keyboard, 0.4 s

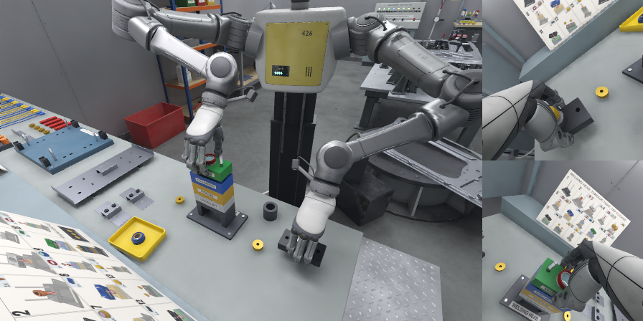R -94 357 499, 1 100 1, -54 1 -84, 46, tips 13 19 134, 25 82 135, 7 82 136, -11 83 131. L 131 517 359, 0 100 0, 52 0 85, 46, tips 13 -19 134, 25 -81 135, 7 -81 135, -11 -82 131. Base. Camera 570, -2 57 82, 100 4 0

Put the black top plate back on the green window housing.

R> a1 f8 s1 x15 L> a1 r43 w5 x15 thumb 0 -1 0
